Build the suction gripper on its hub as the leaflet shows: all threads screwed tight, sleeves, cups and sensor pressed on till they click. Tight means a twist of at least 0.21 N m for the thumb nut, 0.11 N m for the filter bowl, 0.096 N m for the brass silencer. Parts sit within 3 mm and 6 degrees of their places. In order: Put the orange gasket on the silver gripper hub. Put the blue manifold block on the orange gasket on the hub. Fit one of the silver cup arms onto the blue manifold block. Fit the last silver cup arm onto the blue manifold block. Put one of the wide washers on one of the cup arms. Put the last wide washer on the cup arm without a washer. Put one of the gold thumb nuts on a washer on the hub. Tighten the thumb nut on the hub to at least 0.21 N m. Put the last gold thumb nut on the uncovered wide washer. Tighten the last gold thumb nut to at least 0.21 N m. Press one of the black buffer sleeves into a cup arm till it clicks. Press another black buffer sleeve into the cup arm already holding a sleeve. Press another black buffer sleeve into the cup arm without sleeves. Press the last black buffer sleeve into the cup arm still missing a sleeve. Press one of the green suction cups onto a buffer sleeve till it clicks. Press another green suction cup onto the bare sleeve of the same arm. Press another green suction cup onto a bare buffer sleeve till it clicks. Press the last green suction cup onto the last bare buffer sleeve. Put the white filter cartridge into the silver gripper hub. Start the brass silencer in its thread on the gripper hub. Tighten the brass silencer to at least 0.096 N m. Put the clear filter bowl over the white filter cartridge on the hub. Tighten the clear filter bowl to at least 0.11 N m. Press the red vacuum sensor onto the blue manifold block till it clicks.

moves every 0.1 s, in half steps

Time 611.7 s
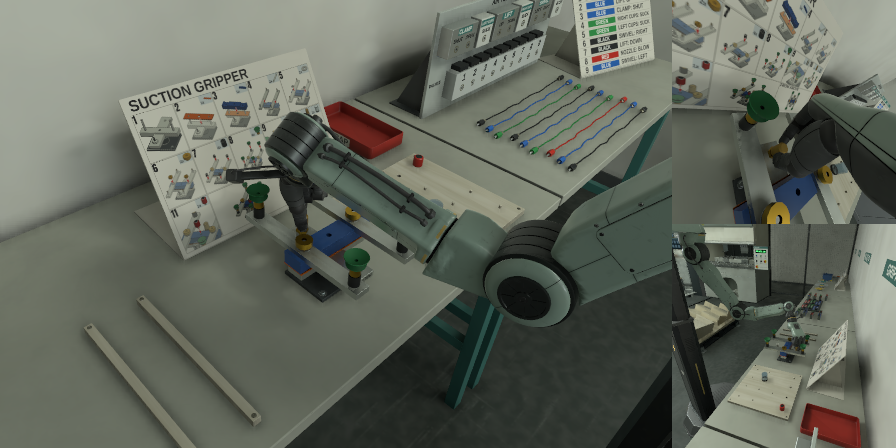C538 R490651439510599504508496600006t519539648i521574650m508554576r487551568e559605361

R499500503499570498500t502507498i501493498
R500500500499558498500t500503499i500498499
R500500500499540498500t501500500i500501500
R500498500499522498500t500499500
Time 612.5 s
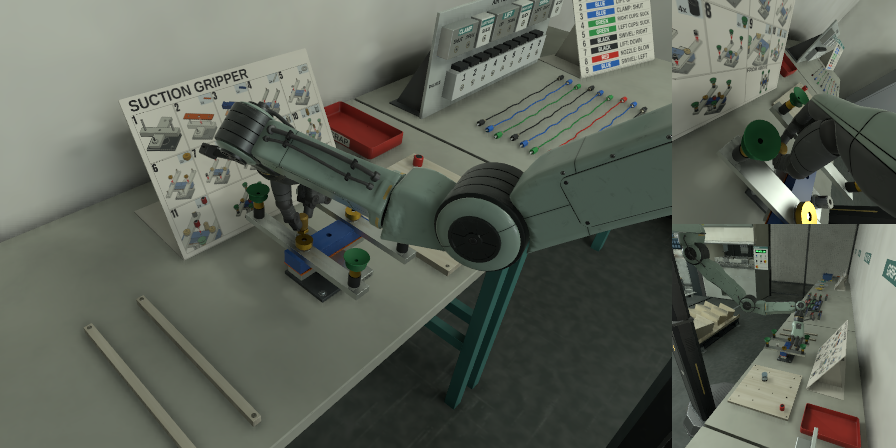C538 R490650439512599498552496585009t519537648i521576650m508554576r487552568e545592368

R502500499500444500500
R503500496500436500500r500499500
R503500496501434502500
R502500499501430502500
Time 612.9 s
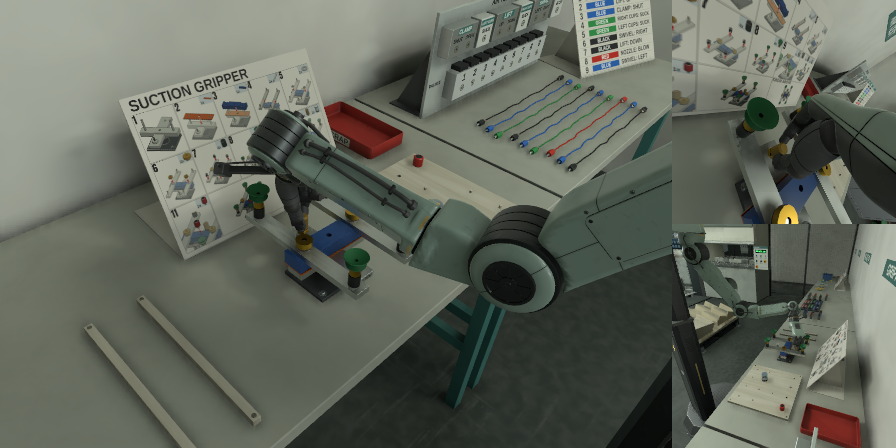C538 R490650439512599502515496599009t519537648i521576650m508554576r487551568e558604362

R502502499501428502500
R502500499501430502500
R502500499501434502500
R502500499498436501500
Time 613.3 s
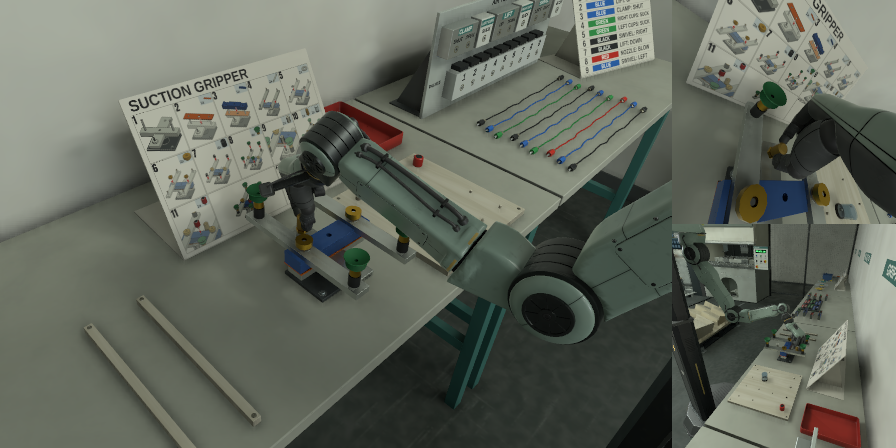C538 R490650439509599509457496590009t519537648i521576650m508554576r487551568e570611359

R502500499498436501500
R503500501499436503500
R503500501499438503500
R502500499499438503500
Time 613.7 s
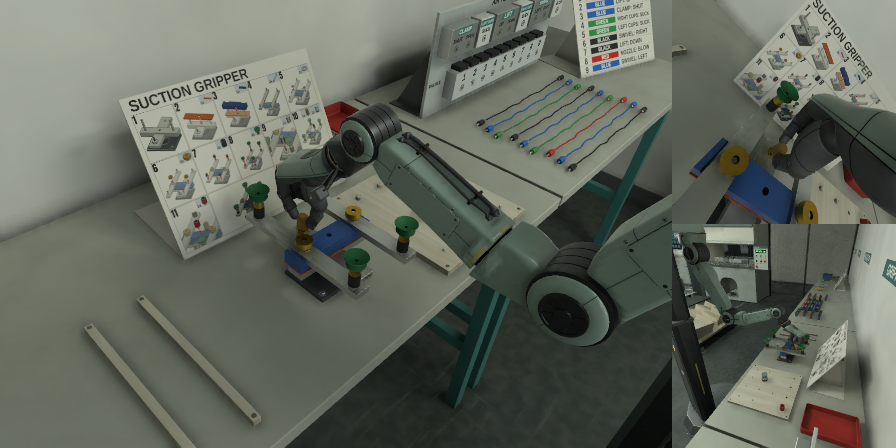C538 R490650439504599512420496560009t519537648i521576650m508554576r487551568e576613360

R500500500498438501500
R501500502498438501500
R501500502498438501500
R501500502498436501500
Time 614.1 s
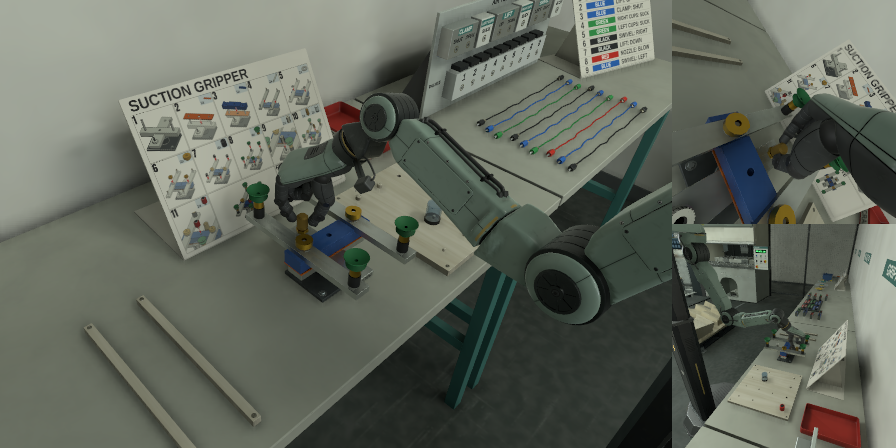C538 R490651439499599512403496523009t519537648i521576650m508554576r487551568e577611367

R503500501498432501500
R503498501498430501500t501498500i500501500m500499507r500499506
R501498502498440501500i500498501m500498514r500498512
R500498500497454499500t501501500i500499500m500499512
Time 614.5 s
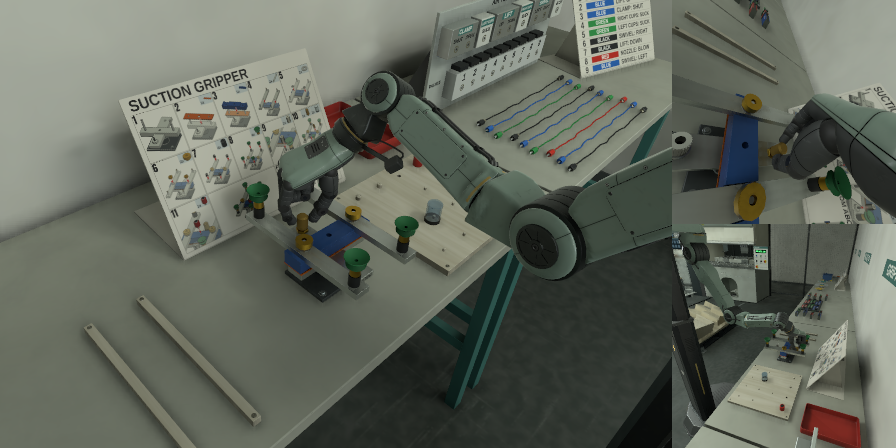C538 R490651439492599510405496468010t519536648i521577650m508552583r487549573e573604379

R500498500497494499500t501506499i501494498m500500505r500499504
R499500498497542499500t501512498i502490497m500500496r500500497
R500500496500566500500m500500496
R500500496500570500500t502510498i501491498m500500496r500500496
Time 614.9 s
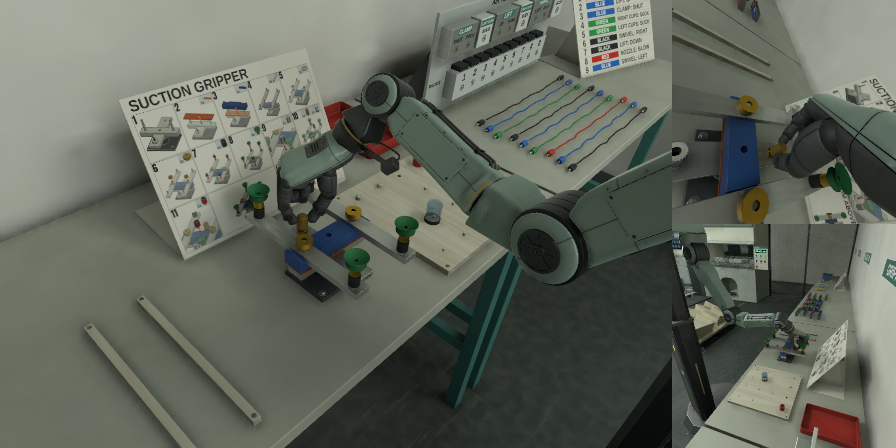C538 R490650439494599510401496487005t518539648i522574650m508552585r487549576e574607375

R498500496500568500500m500500496r500500497
R499500498500566500500t504510497i501490497r500500497
R499500498502564499500m500500496r500501497
R498500496502564499500
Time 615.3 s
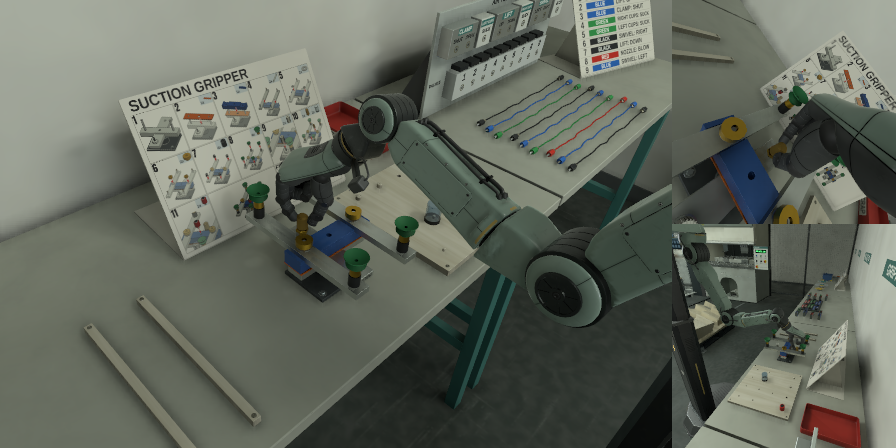C538 R490651439500599511407496536005t519539648i521574650m508552581r487549572e577612364

R498500496503562501500m500500496r500501497
R497500499503562501500
R497500499500564500500
R497500499500564500500m500501498r499501498
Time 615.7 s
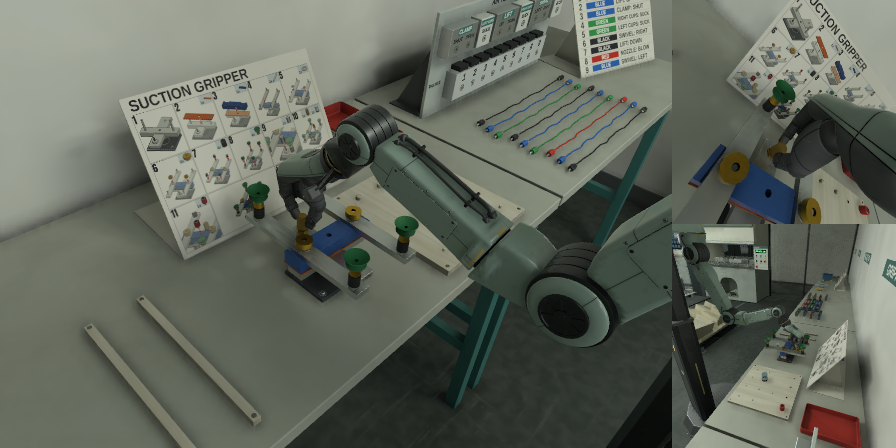C538 R490651439504599510430496571005t519539648i521574650m508552577r487550569e575613359

R497500499502562499500
R497500499501564497500
R496500500501570497500
R496500500502572499500
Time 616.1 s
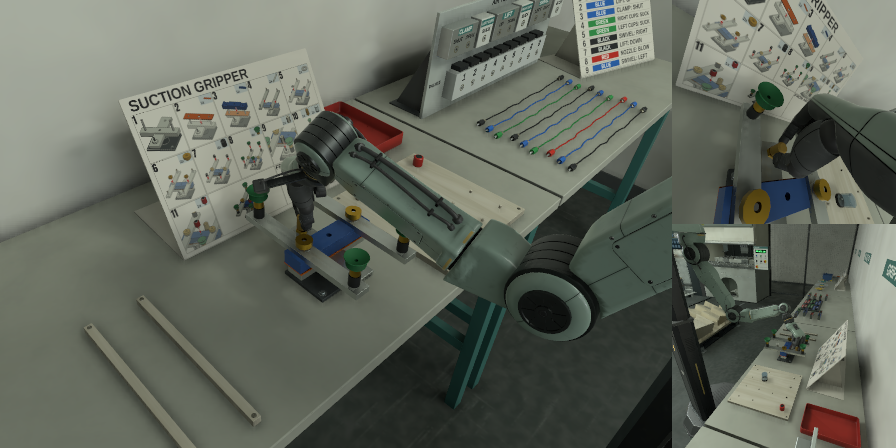C538 R490651439509599506478496597006t519539648i521573650m508553576r486551567e566609359

R496500500502572499500
R496500500499572498500
R496500502499572498500t504509498i501492498m500501500r500501500
R496500502502560499500t501504499i500497499
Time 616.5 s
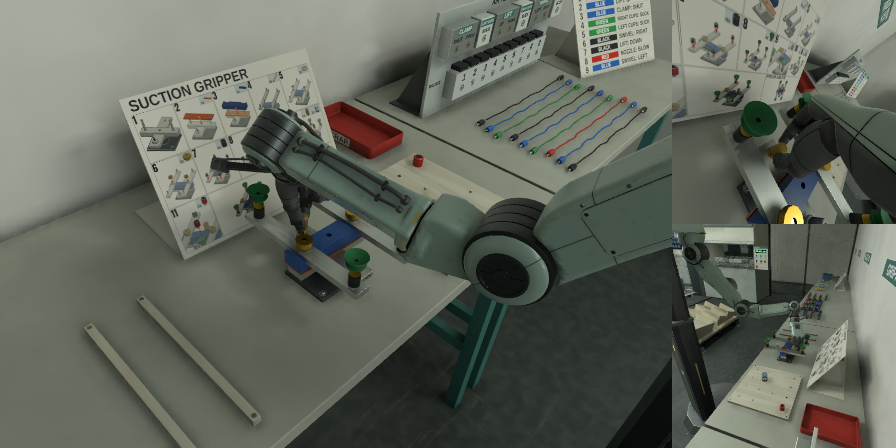C538 R490651439511599500532496595006t518539648i521573650m509554576r486551567e552599364

R498500501502544499500t500499500i500501500m500499500r500499500
R498498501499504498500m500499500r500499500
R499498498499462498500t501499500i500501500
R501500497500442500500
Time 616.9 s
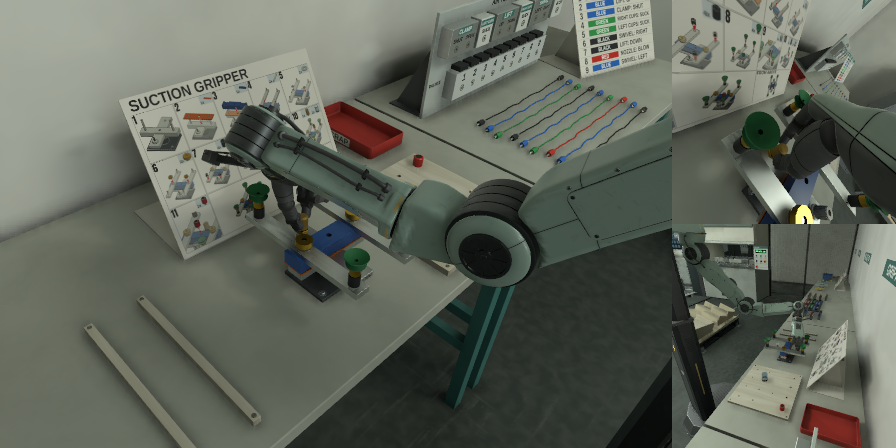C538 R490651439512599500535496593008t518537648i521575650m509553576r486550567e550598365

R504500498500434500500
R502500499501430502500i500499500
R501500497501428502500
R502500499501430502500
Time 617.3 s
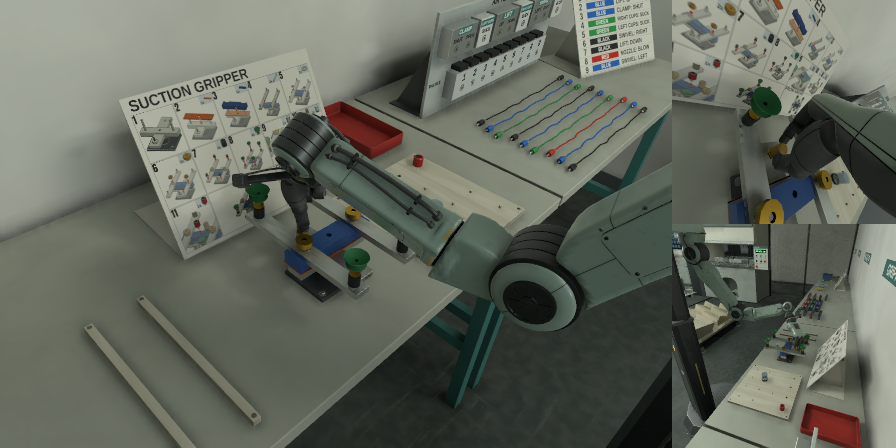C538 R490651439511599506484496599008t519537648i521576650m509553576r486550567e564608360

R502500499501434502500
R502500499498436501500
R500500500498436501500
R500500500499436503500
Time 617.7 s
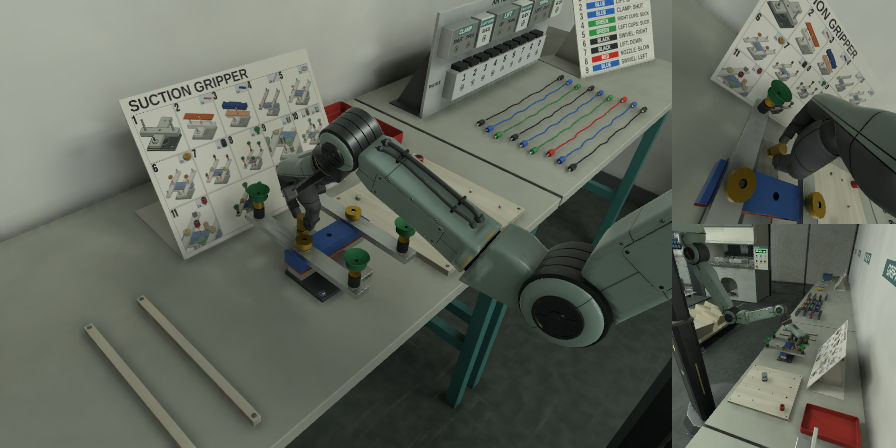C538 R490651439507599510438496579008t519537648i521576650m509553576r486550567e573612359

R502500499499438503500
R503500501499438503500
R501500502498438501500
R500500500498438501500
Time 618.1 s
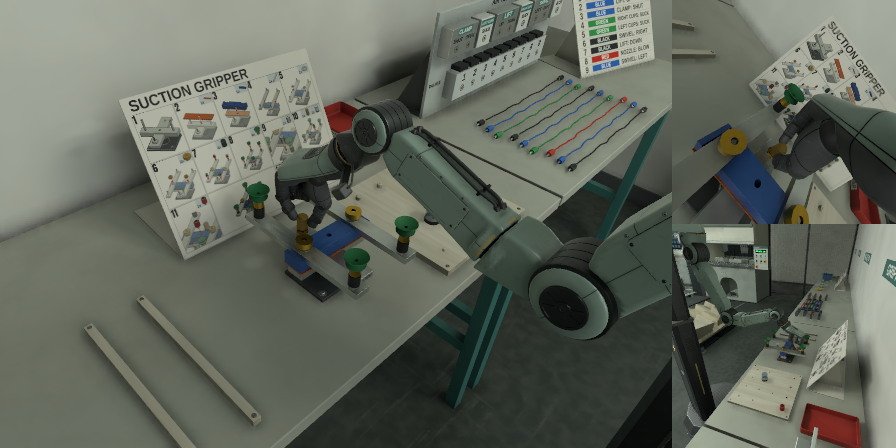C538 R490650439501599513409496542008t519537648i521576650m509553576r486550567e577612363

R502500499498438501500
R501500502498436501500
R501500502498434501500
R501498502497432499500
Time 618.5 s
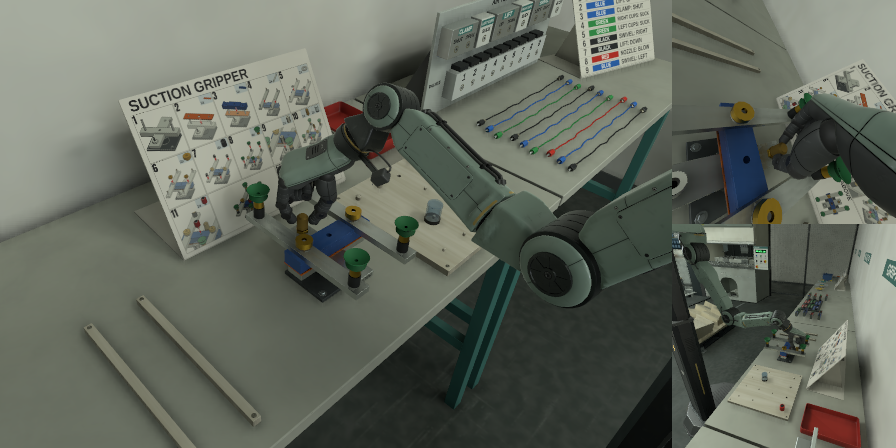C538 R490651439495599512400496494008t519537648i521576650m509553576r486550567e575608372

R501498502497438499500t501498500i500497500m499499514r501498512
R501498502496450500500t501501500i500498500
R502500499497486499500t501506499i501494498m500500509r500499508
R499500498500534500500t501511498i501490497m500501497r500501498
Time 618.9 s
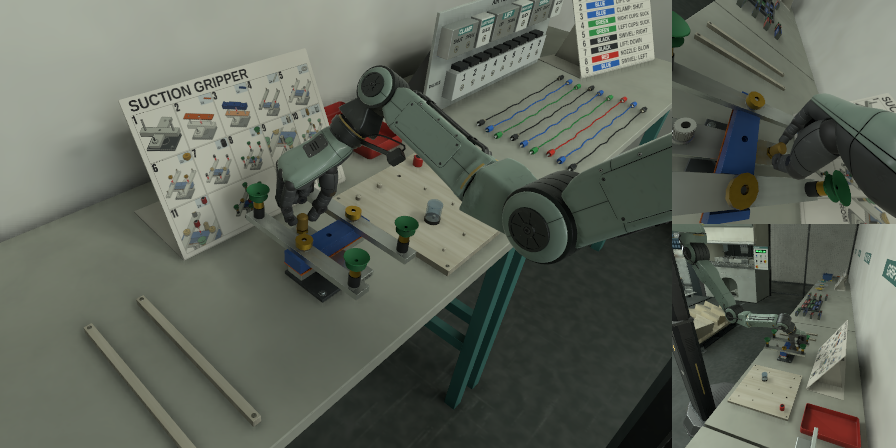C538 R490651439492599509407496463007t519537648i521574650m508552588r487548578e571602381

R500500496500562500500m500500496r500500496
R501498497500570500500t502510498m500500496
R499500498500568500500i502490497m500500496r500500497
R499500498500566500500r500500497
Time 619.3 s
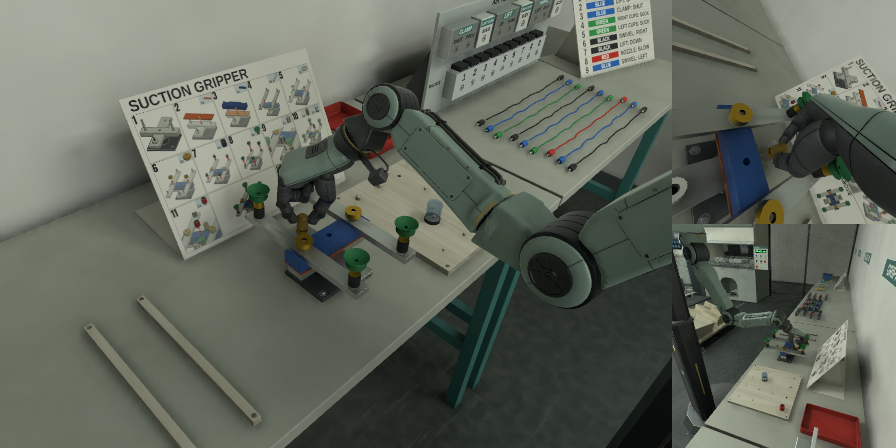C538 R490651439497599511401496510005t518539648i521574650m508552583r487549574e576610369

R499498498501564502500i502489497m500500496r500501497
R498498496501564502500m500500496r500501497
R498500496500564500500
R497500499502562499500t503510497m500501497r500501497
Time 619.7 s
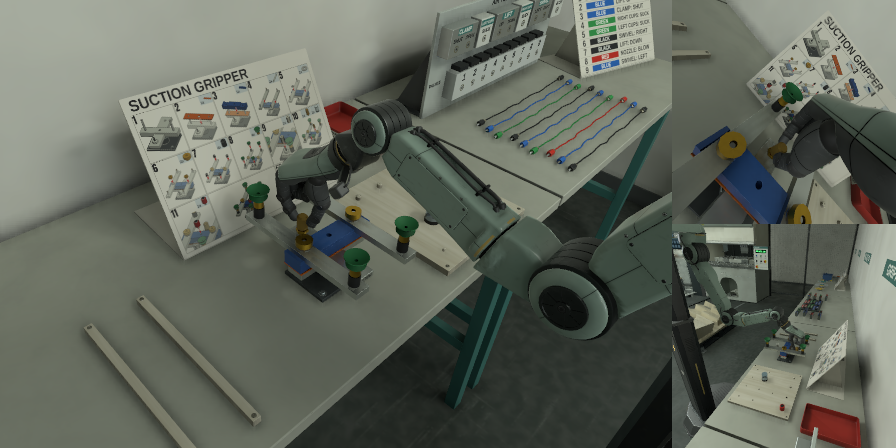C538 R490651439502599511417496556005t518539648i522574650m508552578r487550570e577613361

R497500499502562499500
R497500499502564499500
R497500499502564499500i501490497m500501499r500502499
R497500499502564499500
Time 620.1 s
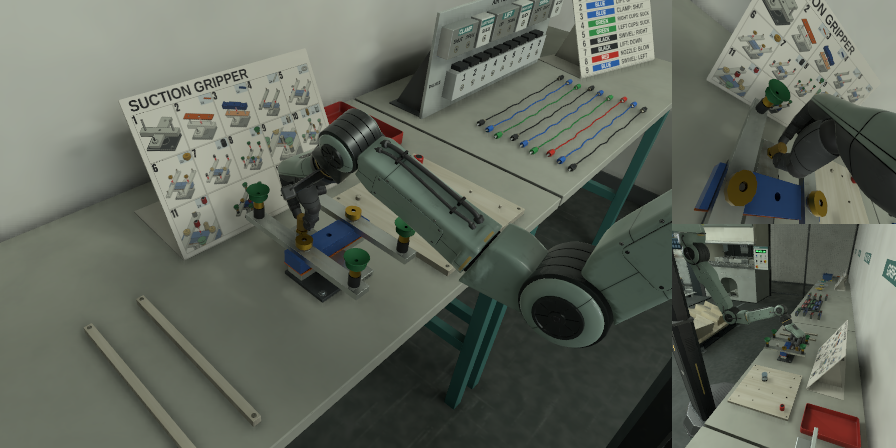C538 R490651439507599509451496587006t519539648i522573650m508554576r487551568e572612359

R497500499500568500500
R497500499500570500500
R496500500501572497500
R496498500501574497500
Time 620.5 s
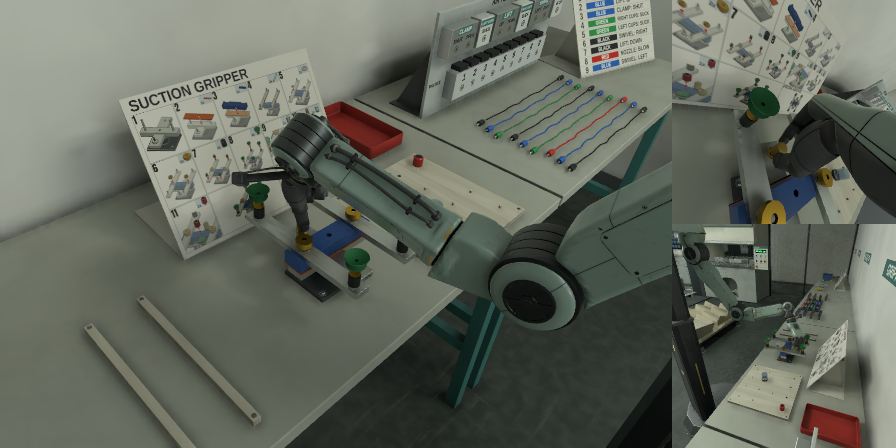C538 R490651439510599504501496600006t518539648i521573650m508554576r487552567e560606361

R498498501499574498500
R498500501500564500500t502505499i501496499
R498498501502548499500t501500500i500501500
R498498501499530498500t500499500
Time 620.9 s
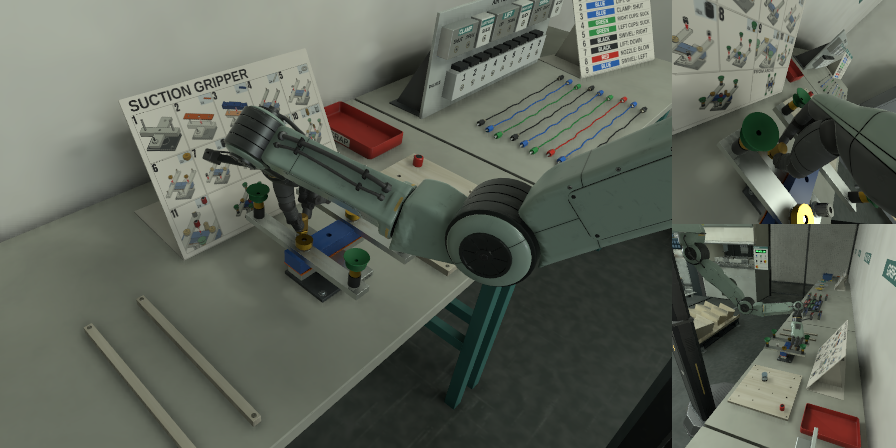C538 R490651439511599499546496588007t518538648i521574650m508554576r487552567e547595367

R498498501499514498500
Rt501499500i500501500
Rt501500500
hold
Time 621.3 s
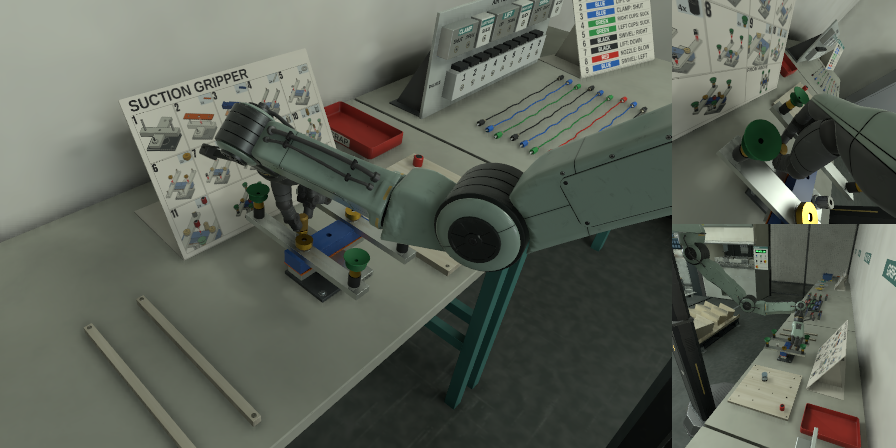C538 R490651439512599498552496585009t518537648i521576650m508554576r487552567e545592368

R499500498500482500500
R499500498500458500500
R502500499500444500500
R504500498501436502500i500499500
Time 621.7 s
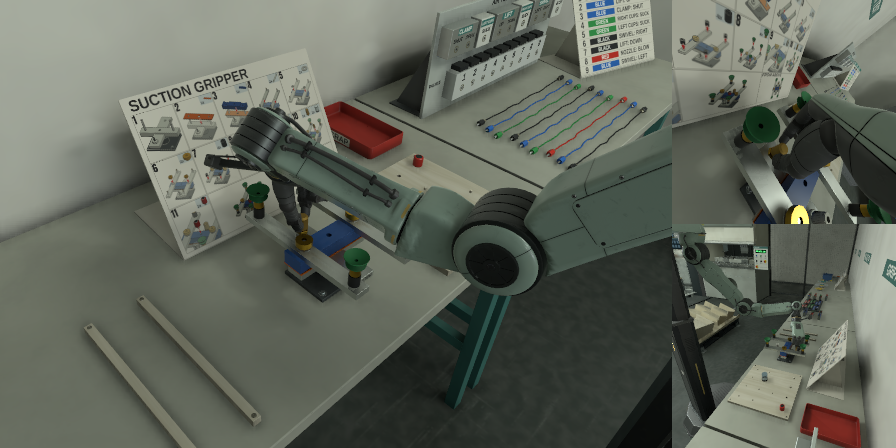C538 R490651439512599501527496596009t519537648i521576650m508554576r487552567e552600364

R503500496501430502500
R502500499500428500500
R502502499500428500500
R502502499499432503500
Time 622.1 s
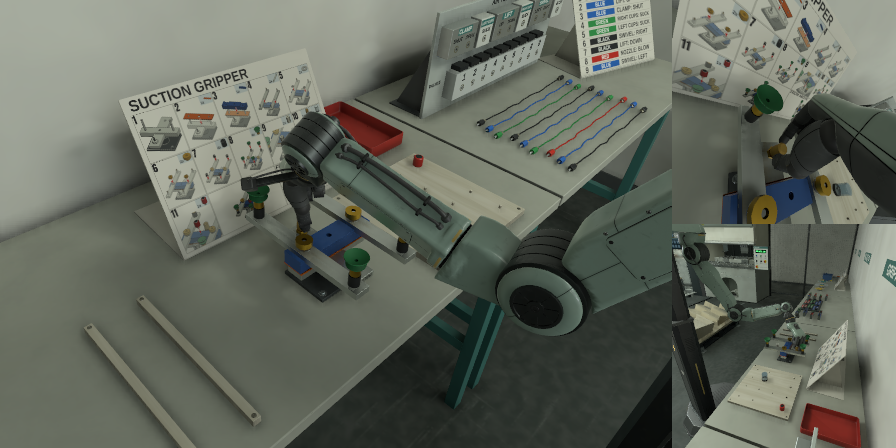C538 R490651439511599507473496596009t519537648i521576650m508554575r487552567e566609359

R502500499499434503500
R502500499499436503500
R502500499499438503500
R500500500499438503500
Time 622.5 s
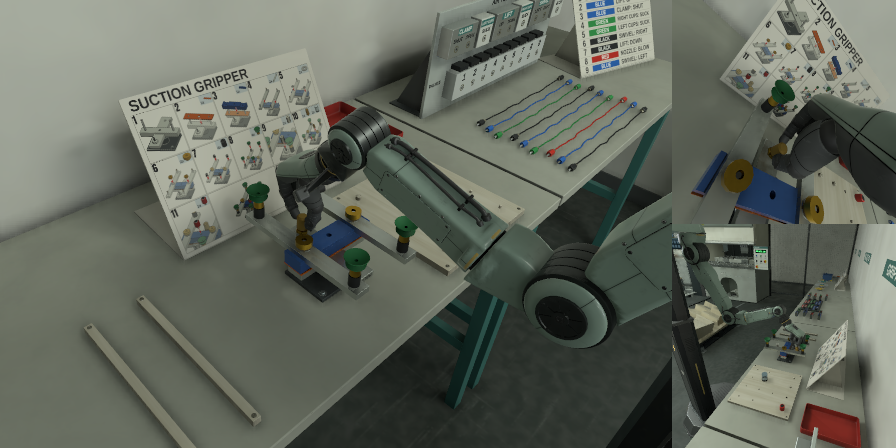C538 R490651439506599511431496572009t519537648i521576650m508554575r487552567e575613359

R500502500498438501500
R503500501498438501500
R503500501498438501500
R503500501498438501500
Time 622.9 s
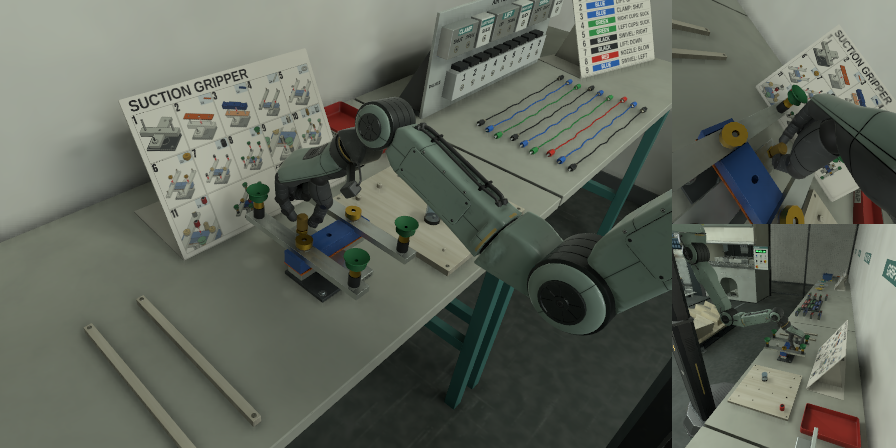C538 R490651439500599513405496532009t519537648i521576650m508554575r487552567e577612364

R500500500498436501500
R500500500498434501500
R501500502498434501500i500499500m500498514r500496512
R501498502496444500500t501503500i500496500
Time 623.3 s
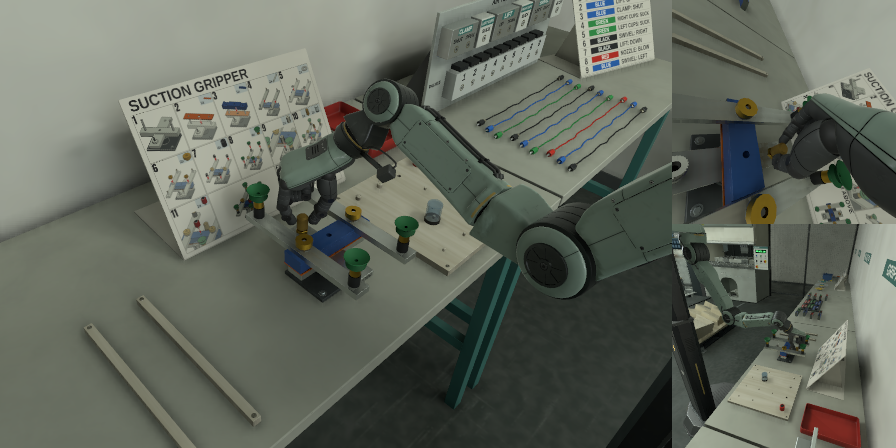C538 R490651439494599512401496484009t519537648i521576650m508553578r487551570e574607375

R501498502496462500500i500496499m500499511
R500500500497504499500t501508498i501492497m500501500r500501500
R499500498499548498500t501511497i502489496m500500496r500500496
R500498496500568500500
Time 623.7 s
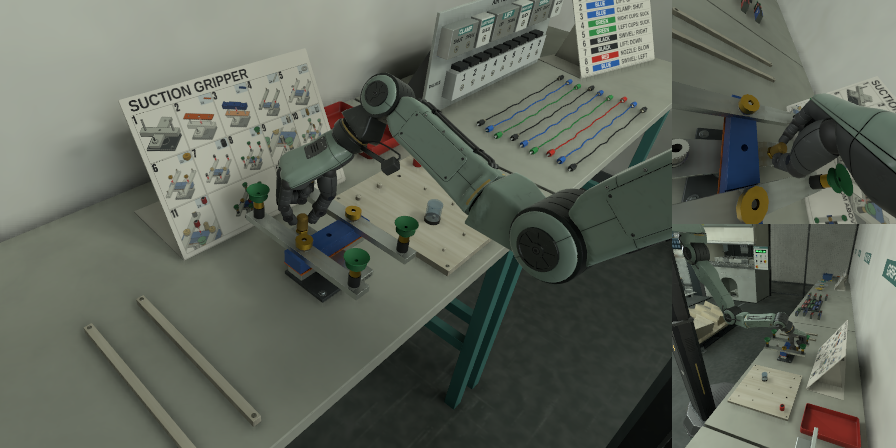C538 R490651439494599510402496478006t519538648i521574650m508553588r487549578e574606375

R500498496501568502500m500500496r500500497
R499498498500566500500m500500496r500500497
R499498498500564500500m500500496r500500497
R499498498502564499500m500500496r500501497
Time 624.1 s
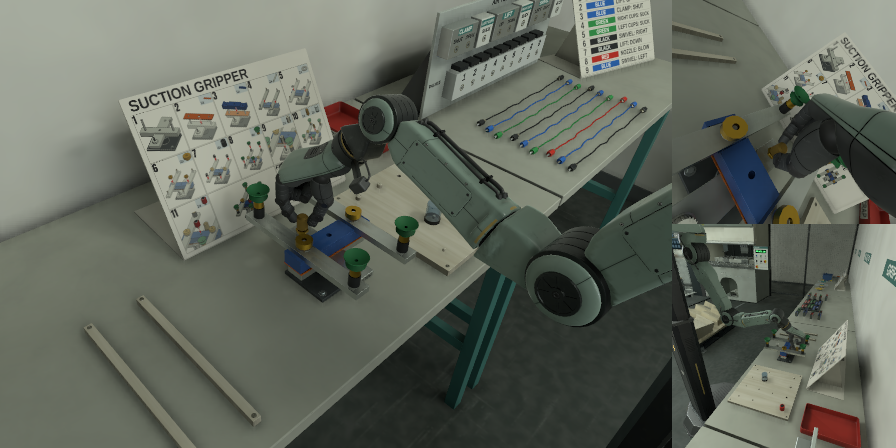C538 R490651439500599511406496535005t518539648i522573649m508552582r487548573e577612365

R499498498502564499500m500500496r500501497
R499498498503562501500
R497498499502562499500m500501497r500501497
R497498499500562500500
